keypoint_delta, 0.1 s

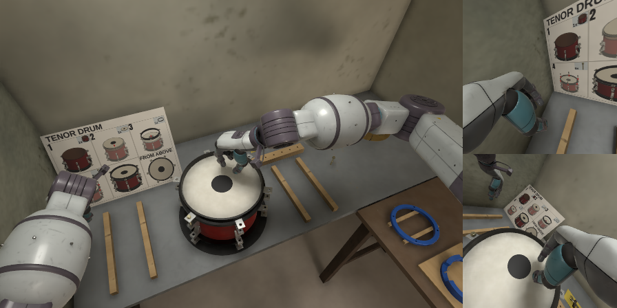R -7 642 520, -7 100 4, -82 -8 56, 12, tips 21 35 153, 23 81 155, 9 54 93. L -476 734 395, 0 100 0, 95 0 -31, 32, tips 22 -32 153, 30 -84 155, 6 -84 154. Base. Camera 877, 0 75 66, 100 0 0

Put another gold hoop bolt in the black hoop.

R536499546504500496497500501t500500500i499499500m500500500 L501500500495500502504500499t500500500i500499500m500500500 B500500500
